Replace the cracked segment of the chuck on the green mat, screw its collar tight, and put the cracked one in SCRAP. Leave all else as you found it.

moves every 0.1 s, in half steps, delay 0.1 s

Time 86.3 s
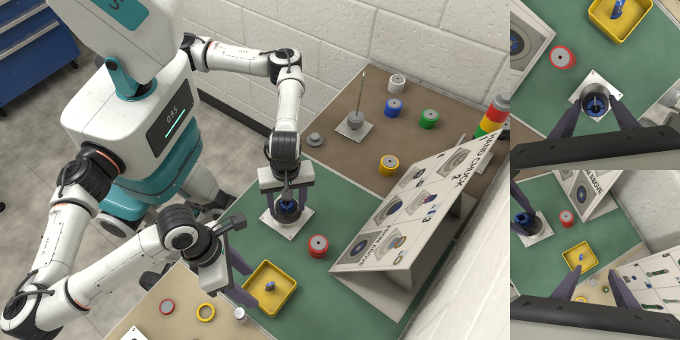C554 R479706323537593493516486402065e389668301 L501731384500600500401500486068e504674459

L500500500500492500500
L500500500500454500500
L500500500500414500500
L498500500500394500500
L498500500500390500500
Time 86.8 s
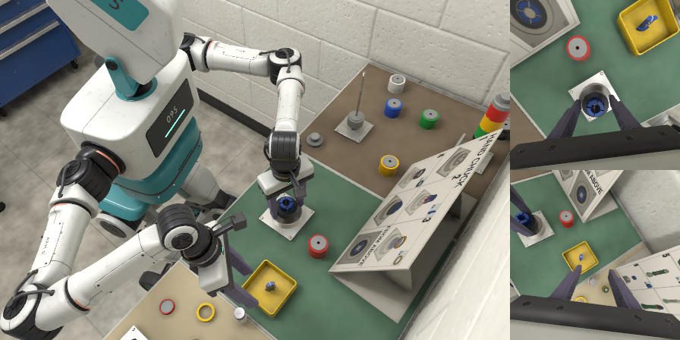C554 R479706323537593493516486402065e389668301 L501731384500600500416500445068e504674459

L500500500500390500500
L500500500500390500500
L500500500500390500500
L500500500500392500500
L500500500500392500500
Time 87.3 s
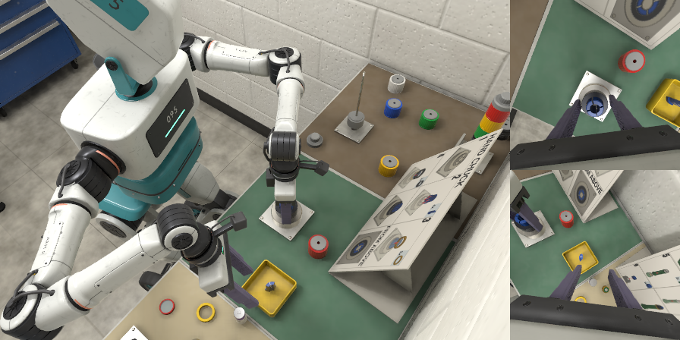C554 R479706323537593493516486402065e389668301 L501731384500600500505500400068e504673459

L500500500498390500500
L500500500498390500500
L500500500500390500500
L500500500500390500500
L500500500500390500500
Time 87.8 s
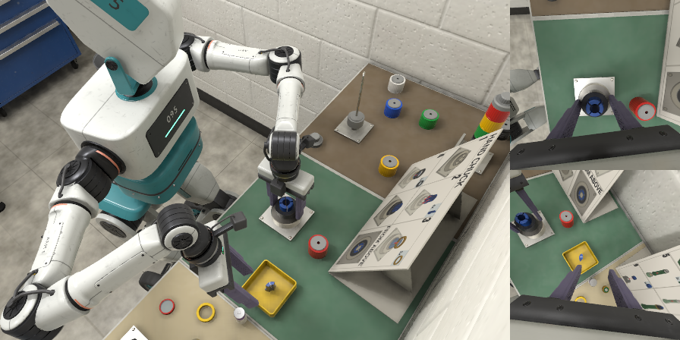C554 R479706323537593493516486402065e389668301 L501731384500600500583500444068e504673459

L500500500500390500500
L500500500500392500500
L500500500500392500500
L500500500500390500500
L500500500500390500500
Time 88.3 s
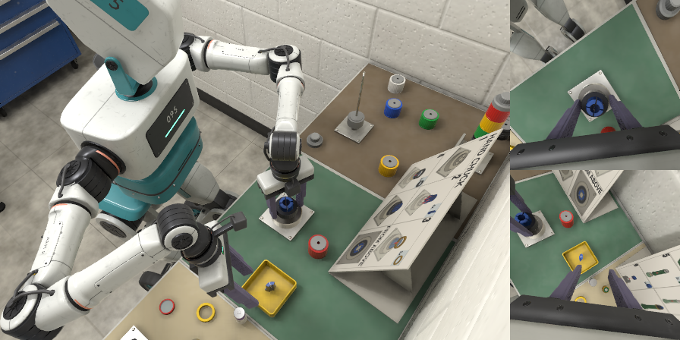C554 R479706323537593493516486402065e389668301 L500731384500600500586500552068e504672459

L500500500500390500500e502506502
L500500500500390500500
L500502500500398500500
L500502500502436500500
hold
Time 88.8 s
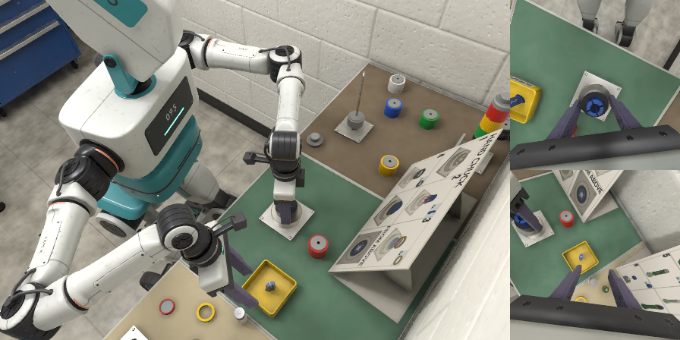C554 R479707323536593493516486402065e388667301 L501731384500600500505500600068e505672459

hold
L500500500500500500460
L502500500500500500460
L500500500500500500460
hold
hold
